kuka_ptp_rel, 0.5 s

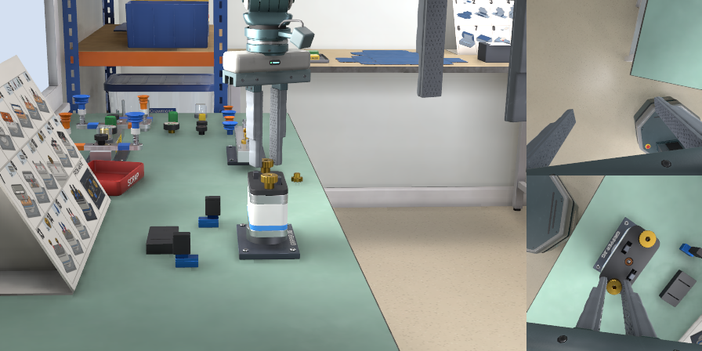R joints 97 29 -104 100 -86 78 155, 607 -119 127, 0 0 -100, 100 8 0, 24. L joints 89 52 -64 90 89 -115 37, 622 403 308, 0 0 -100, 0 -100 0, 128. Torso joints 680. Base. Camera 1125 1062 439, -39 -89 -26, -92 40 1

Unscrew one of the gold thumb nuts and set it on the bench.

R: PTP_REL {A1 -0.19, A2 -0.09, A3 0.30, A4 -0.18, A5 -0.05, A6 0.37, A7 -9.77}
R: GRIP(19.1)
